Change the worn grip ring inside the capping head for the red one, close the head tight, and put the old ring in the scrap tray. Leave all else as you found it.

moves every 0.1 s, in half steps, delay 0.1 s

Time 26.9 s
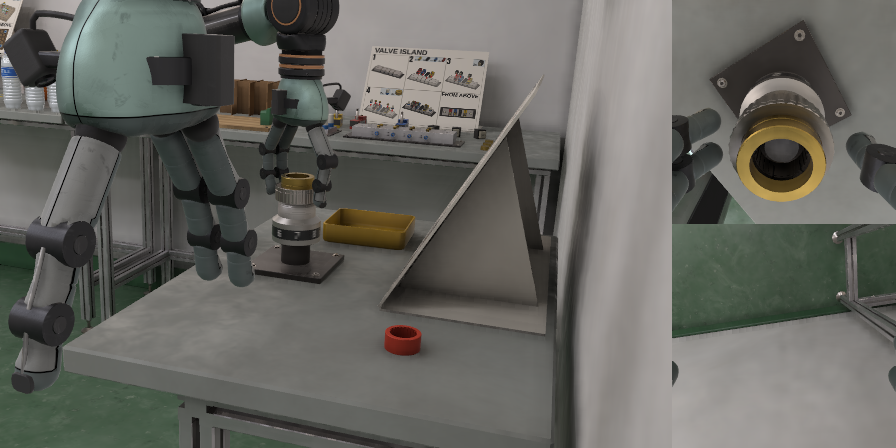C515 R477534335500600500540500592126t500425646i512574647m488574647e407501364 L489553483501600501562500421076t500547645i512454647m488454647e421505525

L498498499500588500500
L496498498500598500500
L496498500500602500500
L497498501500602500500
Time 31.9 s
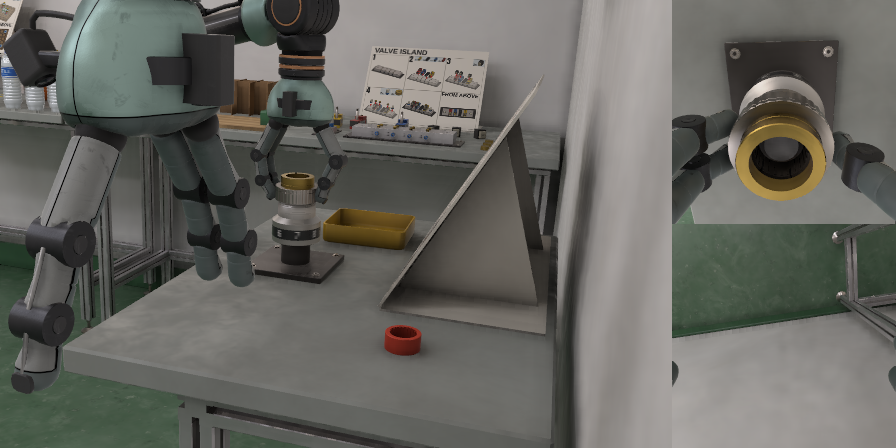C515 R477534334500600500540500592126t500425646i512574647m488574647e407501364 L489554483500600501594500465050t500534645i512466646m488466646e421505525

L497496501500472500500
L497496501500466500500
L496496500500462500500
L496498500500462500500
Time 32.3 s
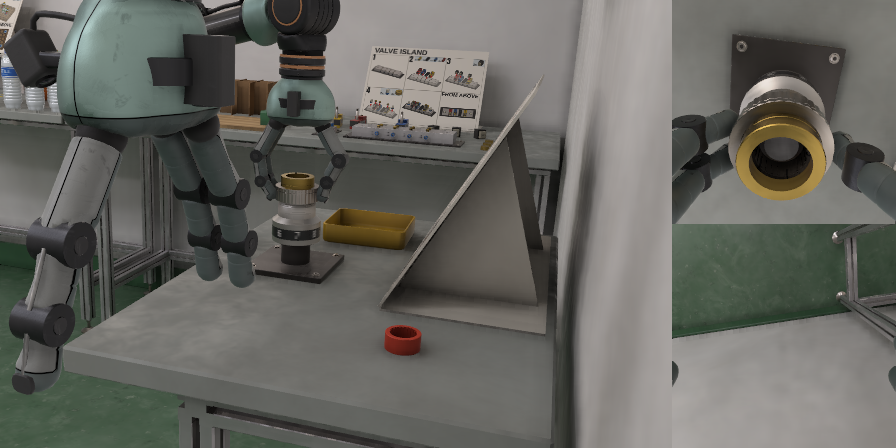C515 R477535334500600500540500592126t500425646i512574647m488574647e407501364 L489554483500600501598500481050t500534645i512466647m488466646e422505525

L496496500500462500500
L496496500500460500500
L496496500501462498500
L496496500501462498500
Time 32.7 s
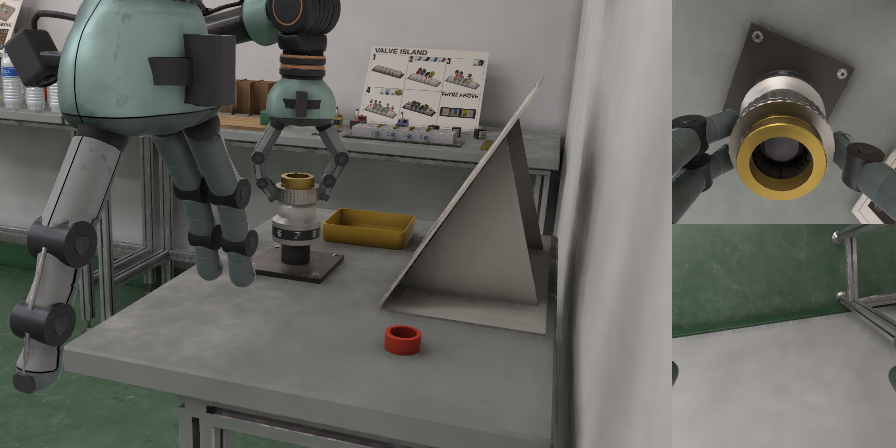C515 R477535335500600500540500592126t500425646i512574647m488574647e407501364 L489554484499600501600501509050t500534645i512466647m488466646e422505525

L496496500500460500500
L497496501500462500500
L497496501500462500500
L496496498500460500500
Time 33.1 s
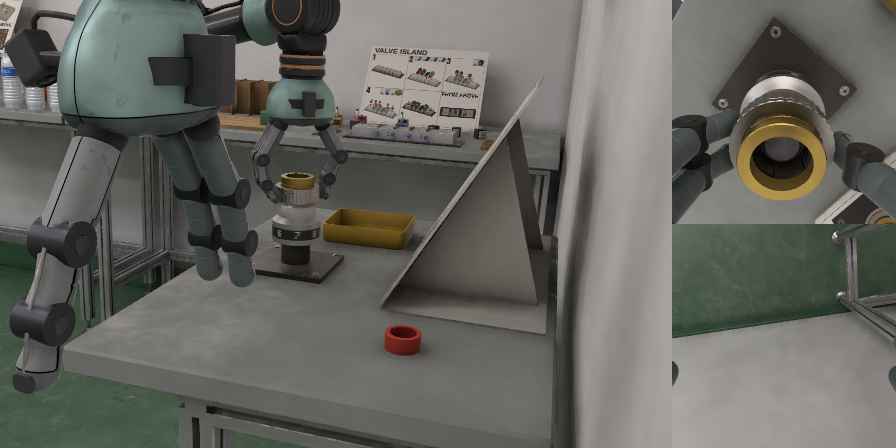C515 R477535335500600500540500592126t500425646i512574647m488574647e407501364 L489553484499600501592500539050t500534645i512466646m488466646e422505525

L496496498500460500500t500471491i500525494m500523494
L496494498500462500500
L496494498500462500500
L496496498500462500500
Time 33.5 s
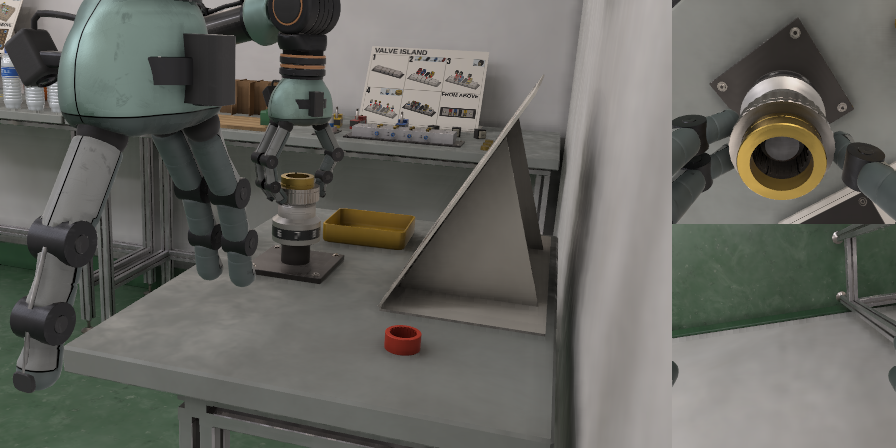C515 R477535335500600500540500592126t500425646i512574647m488574647e407501364 L489553484499600501579500561051t500534645i512466647m488467646e422505525

L496496498501462498500
L496494498501462498500i500524494
L496494498500460500500
L498496499500460500500
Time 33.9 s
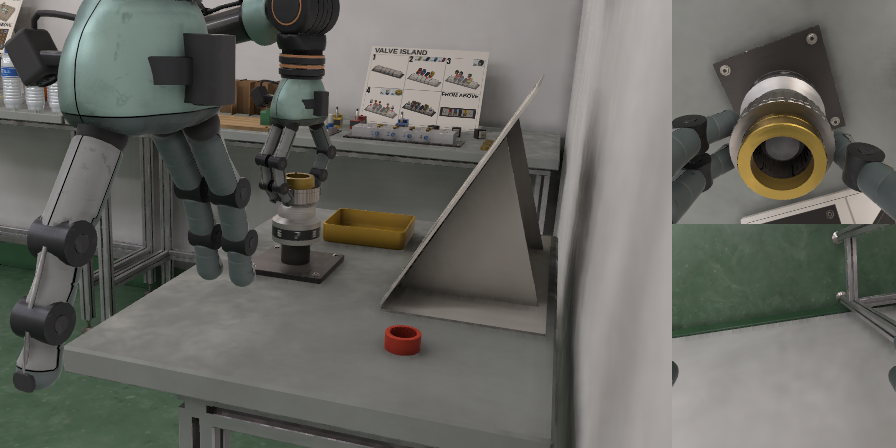C515 R477534335500600500540500592126t500425646i512574647m488574647e407501364 L489553484499600501560500580051t500534645i512466647m488467646e421505525

L497496497500462500500
L497496497500462500500
L497496497500462500500
L497496497500462500500
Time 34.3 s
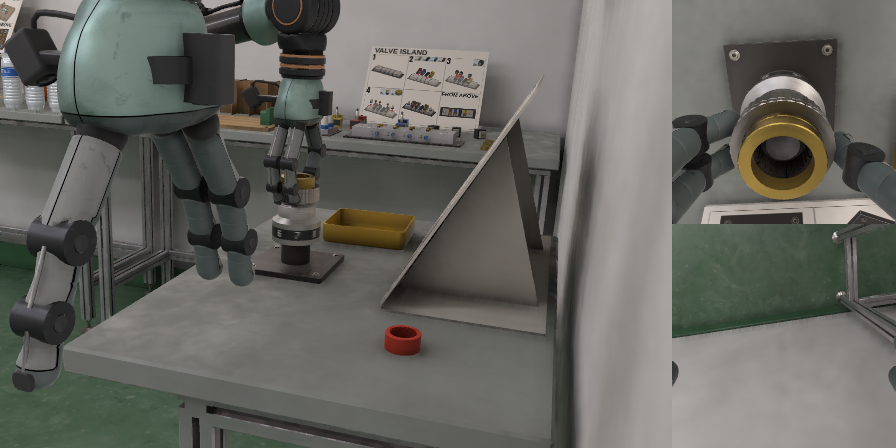C515 R477534335500600500540500592126t500425646i512574647m488574647e407501364 L488553484499600500535500594051t500534645i512466647m488467646e422505525

L497496497500462500500
L497496497498460499500
L497494497499462497500
L497494497501462498500
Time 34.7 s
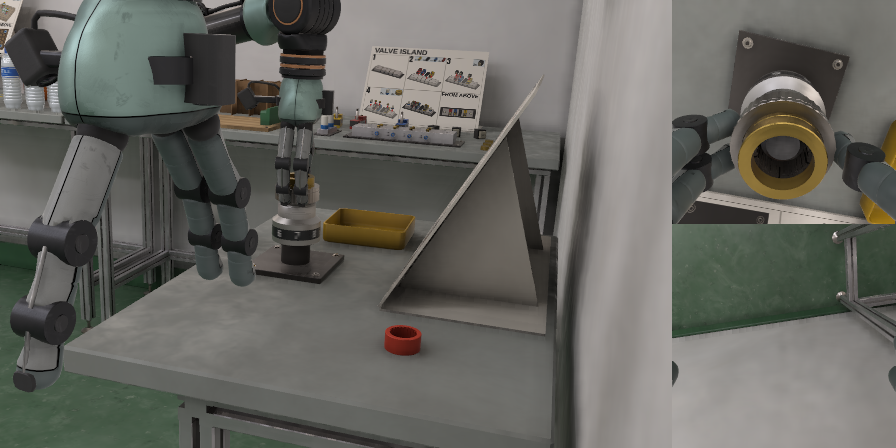C515 R477534335500600500540500592126t500425646i512574647m488574647e407501364 L488553484499600500505500600051t500534645i512466647m488467646e422505525

L497496497500462500500
L497496497500462500500
L497496497500462500500
L498494495500462500500
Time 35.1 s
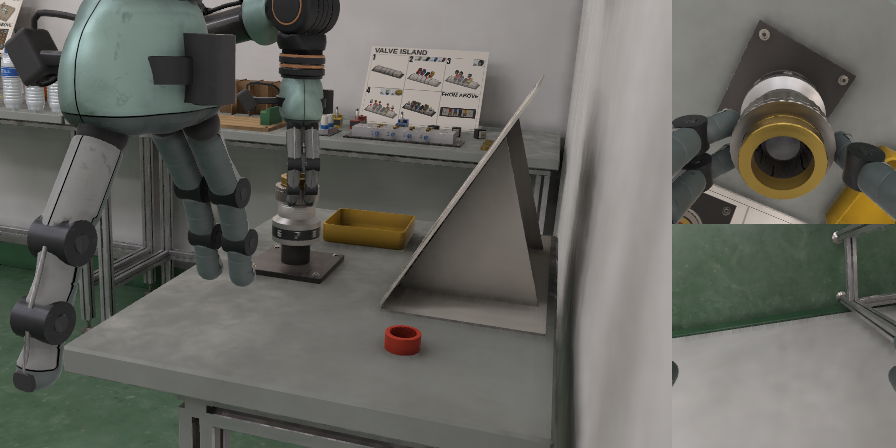C515 R477534335500600500540500592126t500425646i512574647m488574647e407501364 L488553484499600500481500598051t500534645i512466647m488467646e422505525

L498494495500462500500
L498494495498460499500
L498494495498460499500
L498494495500462500500t500471491i500522495m500521495
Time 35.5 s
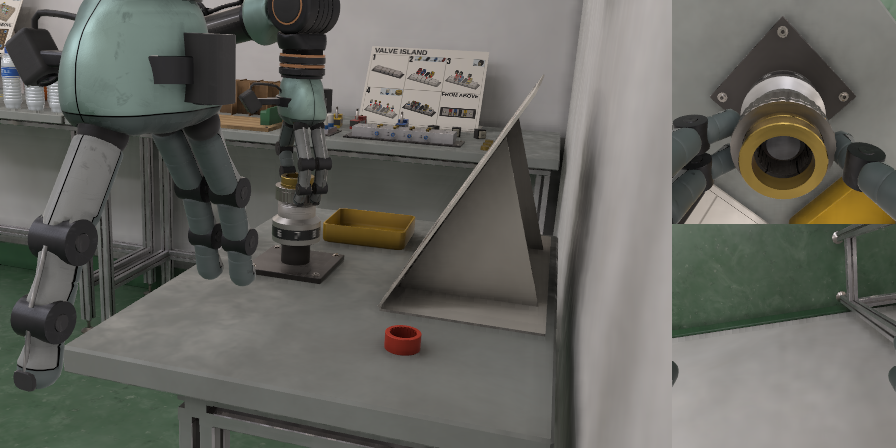C515 R477534335500600500540500592126t500425646i512574647m488574647e407501364 L488553484499600499451500587051t500535645i512466647m488467646e422505525

L498494495500462500500
L498494495501462498500
L498494495501462498500
L500494496500462500500
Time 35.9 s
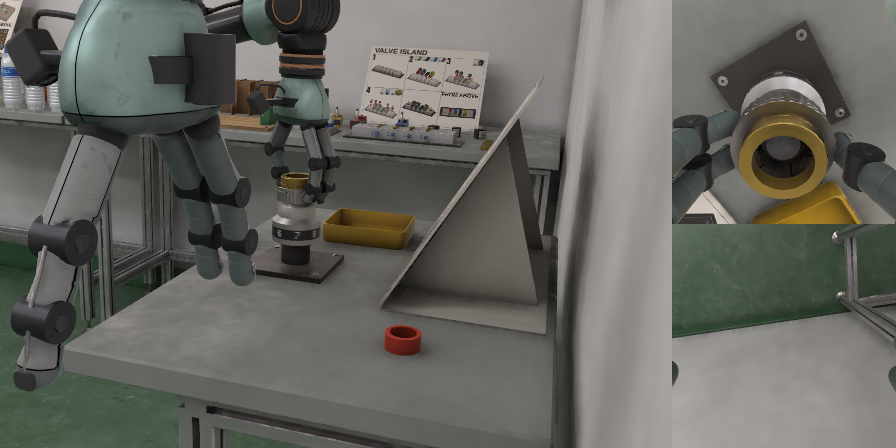C515 R477534335500600500540500592126t500425646i512574647m488574647e407501364 L487553484499600500429500570051t500535645i512466647m488467646e421505525

L499494497498468499500
L499494497498478499500
L499494497500488500500
hold
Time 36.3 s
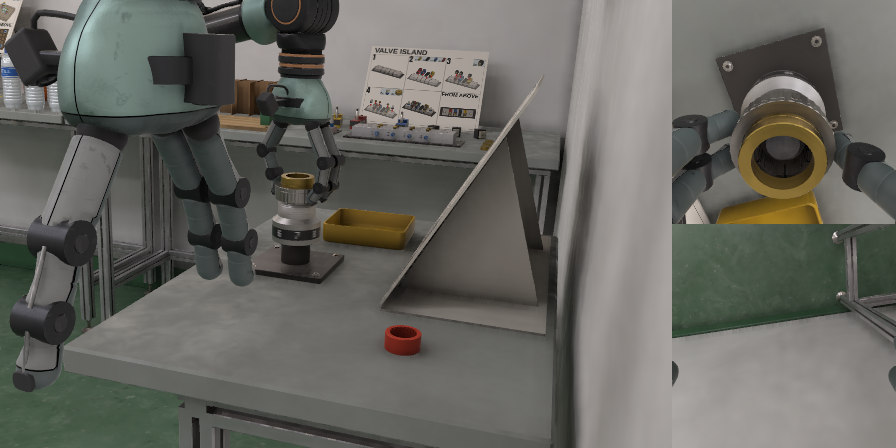C515 R477534335500600500540500592126t500425646i512574647m488574647e407501364 L487553483499600499417500556051t500534645i512466647m488467647e422505526

hold
L500494496501492498500
L500494496501484498500
L498494495500474500500
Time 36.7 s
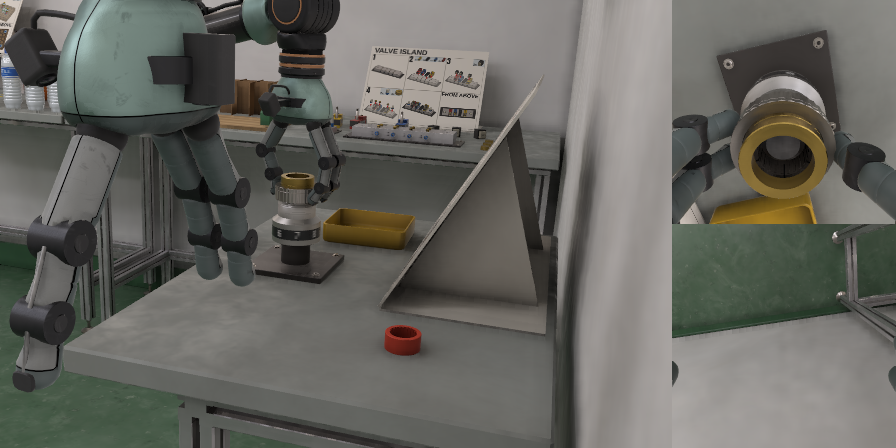C515 R477534335500600500540500592126t500425646i512574647m488574647e407501364 L487553483499600499415500552051t500535645i512466647m488467647e422505525

L498494495498466499500
L499494497498462499500
L499494497500460500500
L500494496500460500500
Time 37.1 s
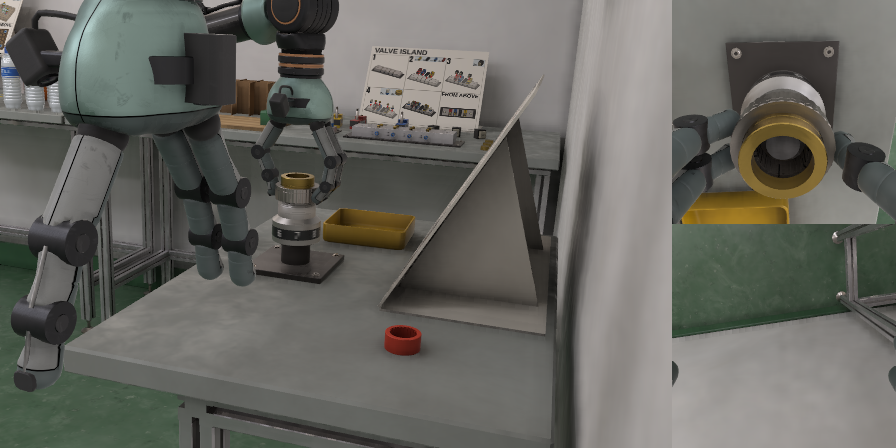C515 R477534335500600500540500592126t500425646i512574647m488574647e407501364 L487553483500600499404500528051t500534645i512466647m488467647e422505526

L500494496501460498500
L500494496501460498500
L500494496500460500500
L500494496500462500500
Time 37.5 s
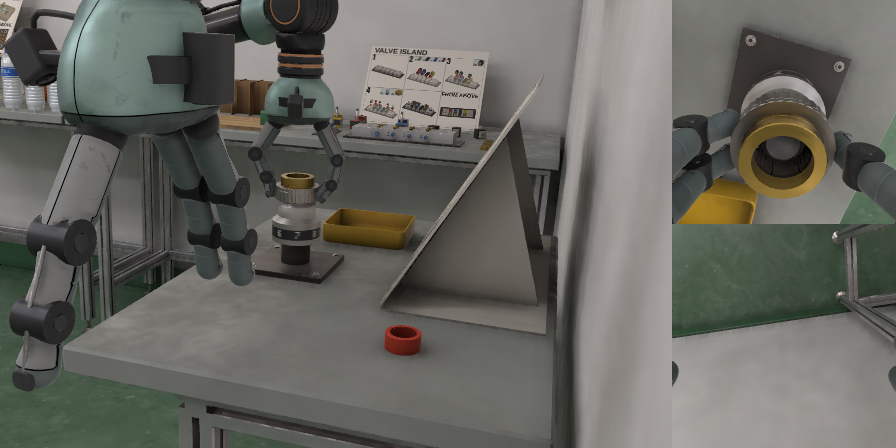C515 R477534335500600500540500592126t500425646i512574647m488574647e407501364 L487553483500600500400500503051t500534645i512466647m488467647e421505525

L500494496500462500500
L500494496498460499500
L499494497498460499500
L501494498501460498500
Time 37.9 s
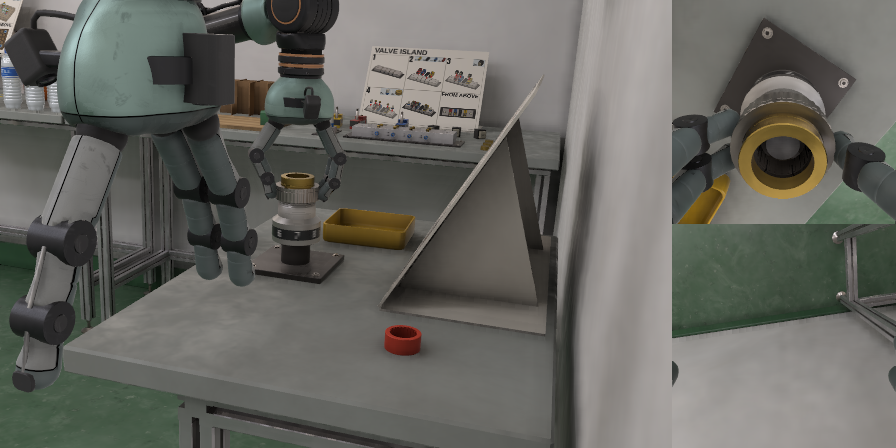C515 R477534335500600500540500592126t500425646i512574647m488574647e407501364 L487553483500600499403500475051t500534645i512466647m488467647e422505525

L502494496501460498500
L502494496500460500500
L502494496498460499500
L502494496500460500500
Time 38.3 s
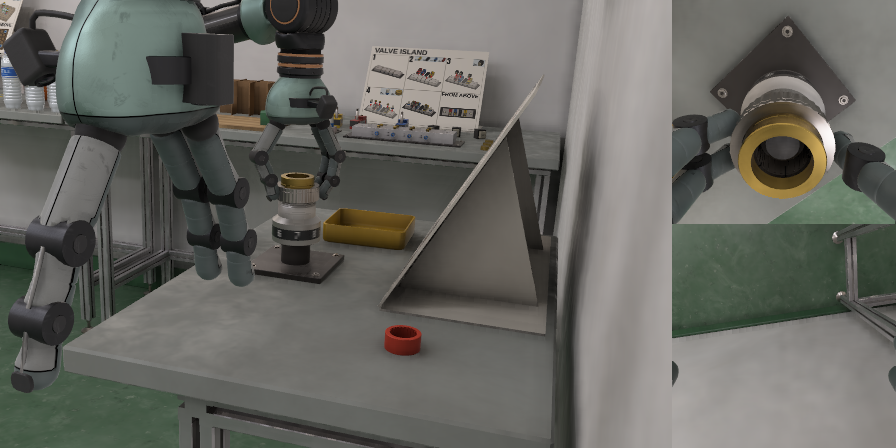C515 R477534335500600500540500592126t500425646i512574647m488574647e407501364 L488553482500600500416500445051t500534645i512466647m488467647e422505525

L501492498501462498500
L501494498501462498500
L501494498498462499500
L501492498498460499500
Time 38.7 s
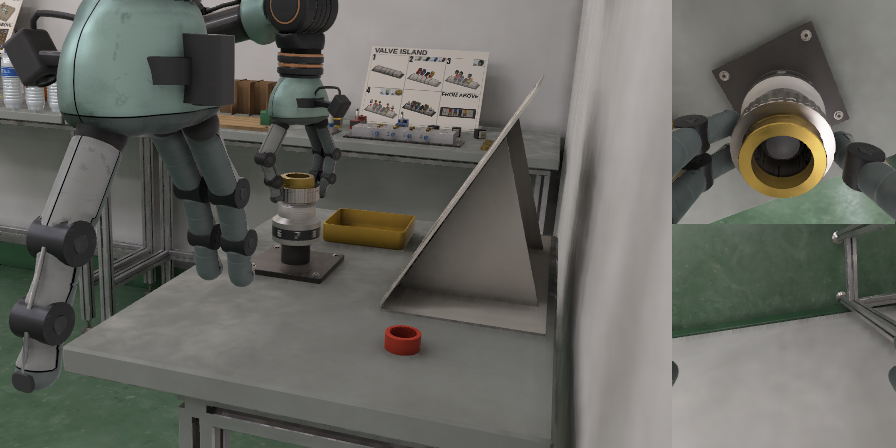C515 R477534335500600500540500592126t500425646i512574647m488574647e407501364 L488553482500600500432500427051t500534645i512466647m488467647e421505525

L501492498500460500500
L501492498501460498500
L501492498501460498500
L501492498501460498500
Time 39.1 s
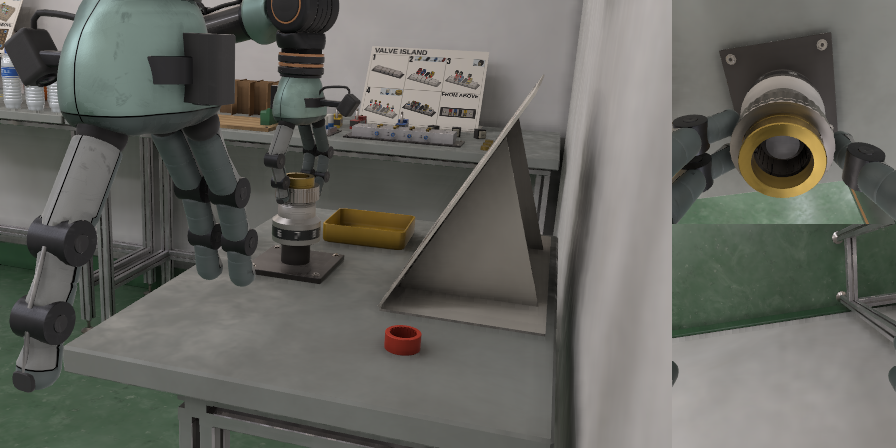C515 R477534335500600500540500592126t500425646i512574647m488574647e407501364 L488553482500600500456500410051t500534645i512466647m488467647e421505525

L501494498500460500500
L501492498498460499500
L502492501498462499500
L500492500501462498500t500473491i500522494
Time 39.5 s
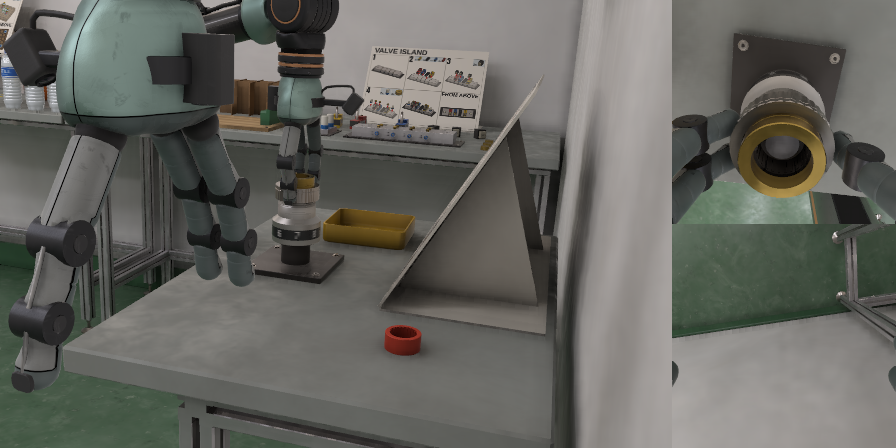C515 R477534335500600500540500592126t500425646i512574647m488574647e407501364 L488553482500600500483500401051t500534645i512466647m488467647e422505525

L500492500501460498500
L500492500501460498500
L502492501500460500500
L502492501500460500500
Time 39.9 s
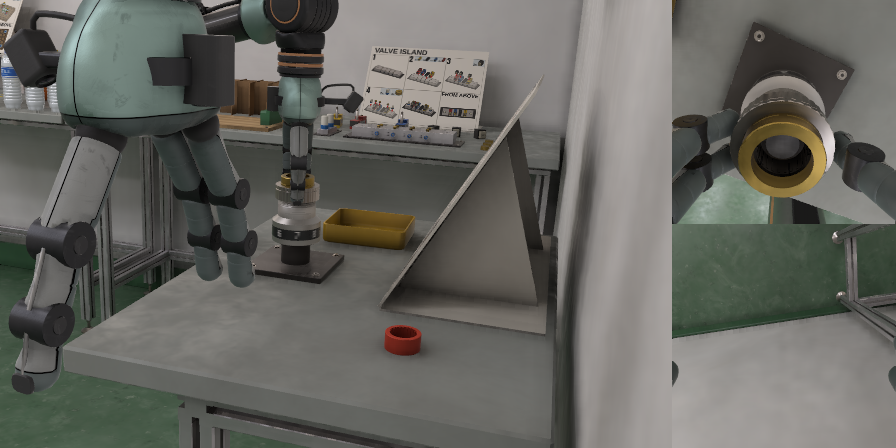C515 R477535335500600500540500592126t500425646i512574647m488574647e407501364 L489553482501600500515500401051t500534645i512466647m488467647e422505525

L502494501500460500500
L500494500501462498500
L500492500501460498500
L500492500501460498500
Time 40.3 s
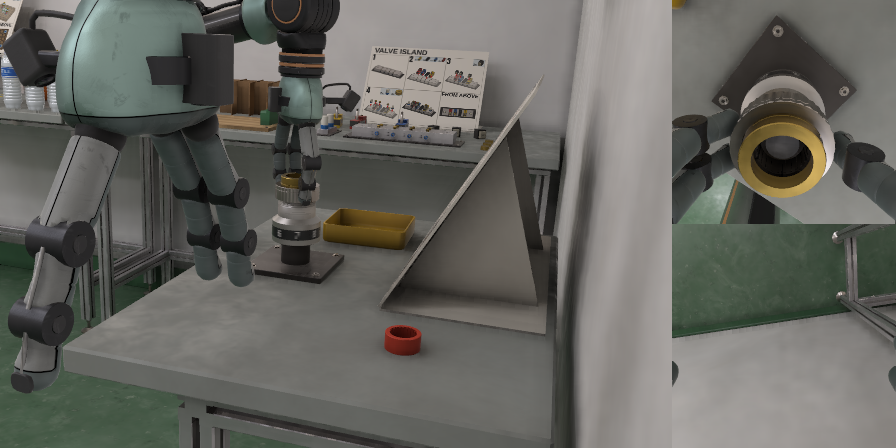C515 R477534335500600500540500592126t500425646i512574647m488574647e407501364 L489553482500600501539500408051t500534645i512466647m488467647e422505525

L500492500500462500500
L500492500500470500500
L500492500500476500500
hold
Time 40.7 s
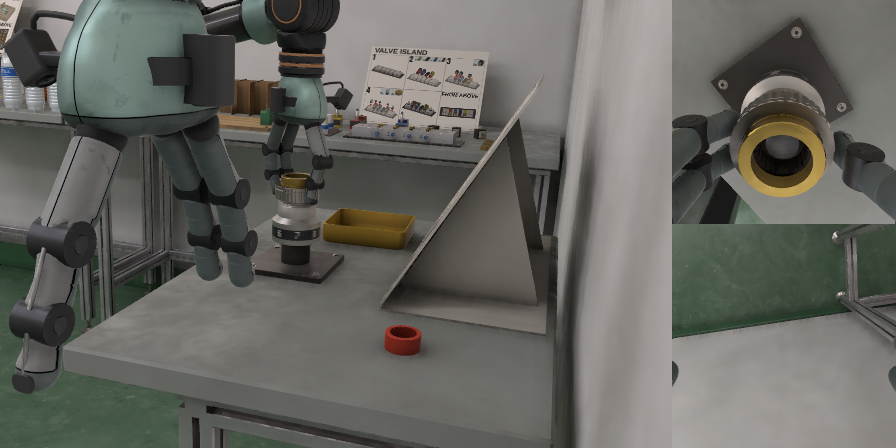C515 R477535335500600500540500592126t500425646i512574647m488574647e407501364 L489553483500600501561501421051t500534645i512466647m488467647e422505525

L499492502501496498500
hold
hold
L499496502
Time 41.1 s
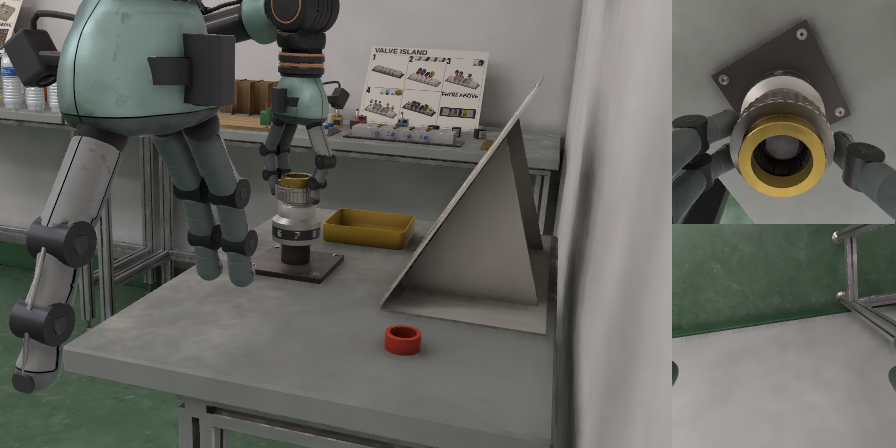C515 R477535334500600500540500592126t500425646i512574647m488574647e407501364 L489553483500600501566500425051t500534645i512466647m488467647e422505525

L499498502t500479494i500517496m500516496
Lt500493499i500506499m500506499
Lt500501500i500499500m500499500
Lt500502500i500498500m500498500
Lt500503500i500497500m500497500
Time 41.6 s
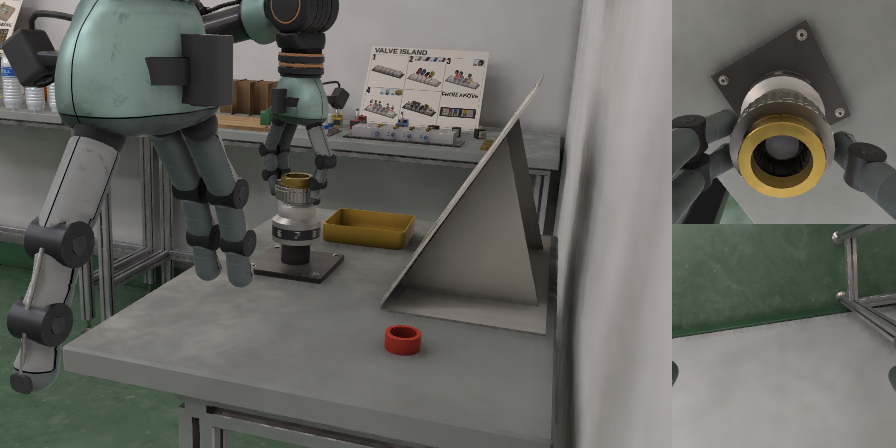C515 R477535334500600500540500592126t500425646i512574647m488574647e407501364 L489553483501600501566500425055t500536645i512464647m488465647e422505525

Lt500504500i500496500m500496500
Lt500511500i500490500m500488500
Lt500509500m500490500
Li500494500m500493500
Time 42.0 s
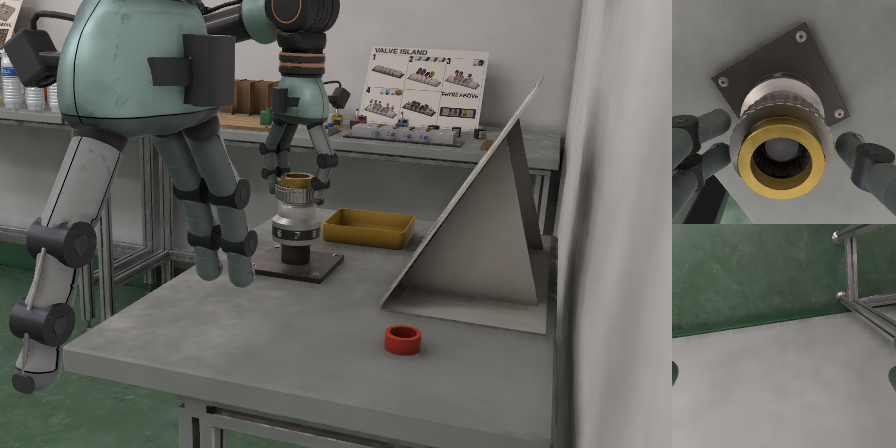C515 R477535335500600500540500592126t500425646i512574647m488574647e407501364 L489553483501600501566500425072t500545645i512456647m488456647e422505525

hold
L497498501500504500500
L497498501500520500500
L498500499500542500500
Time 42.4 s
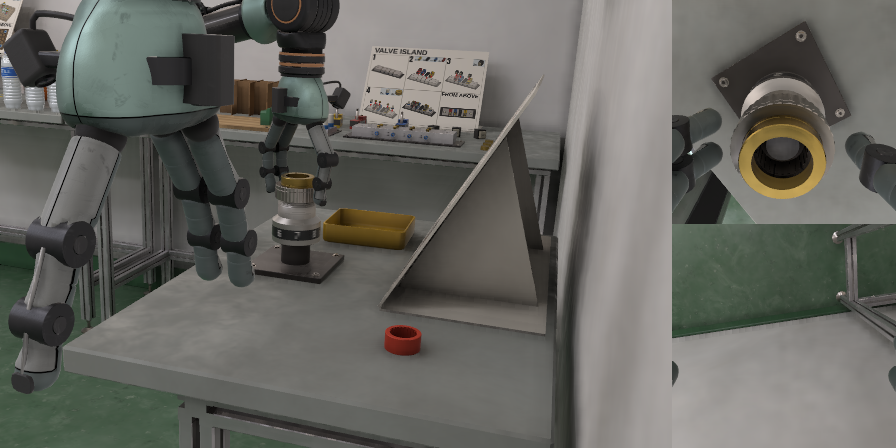C515 R477535335500600500540500592126t500425646i512574647m488574647e407501364 L489553483500600501564500423075t500547645i512455647m488454647e422505525

L496500498500568500500
L496498498500588500500
L498496499500600500500
L498498499500602500500
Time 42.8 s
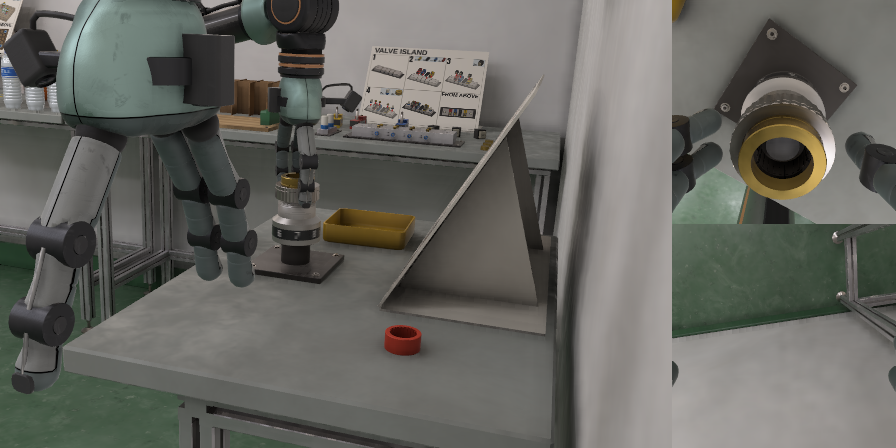C515 R477535335500600500540500592126t500425646i512574647m488574647e407501364 L489553482501600501508501400075t500547645i512455647m488454647e422505525

L498498499500600500500
L498498499500602500500
L498498499500602500500
L498498499500602500500
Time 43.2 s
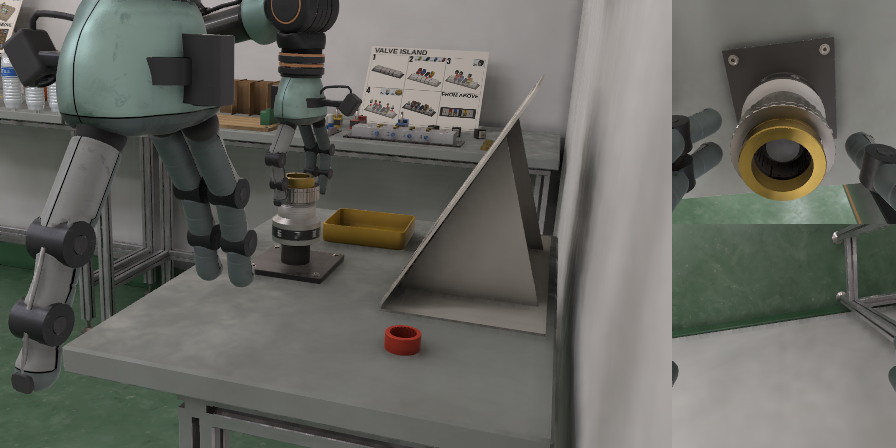C515 R477535335500600500540500592126t500425646i512574647m488574647e407501364 L488553482501600500440501420075t500547645i512455647m488454647e422506525

L497498501500602500500
L497498501500600500500
L497498501500602500500
L497498501500602500500
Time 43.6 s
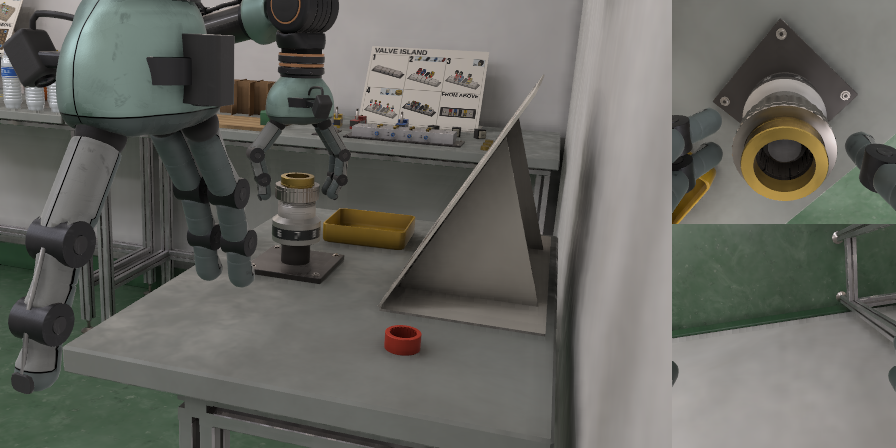C515 R477535335500600500540500592126t500425646i512574647m488574647e407501364 L488553482501600500405501470075t500547645i512455647m488454647e421505525

L497498501500602500500
L498498499500600500500
L498498499500600500500
L498498499500602500500
